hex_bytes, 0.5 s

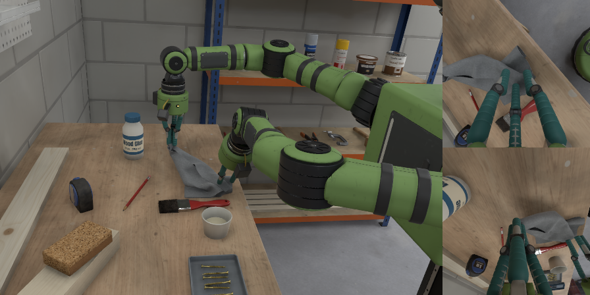R -107 451 977, 0 100 0, 92 0 40, 4. L 48 492 867, -16 86 48, 96 25 -13, 27. Camera 538, 3 43 90, 100 -7 0

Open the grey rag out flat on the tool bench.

801800800800800800EFE7FC7FB8478008127FFBCE
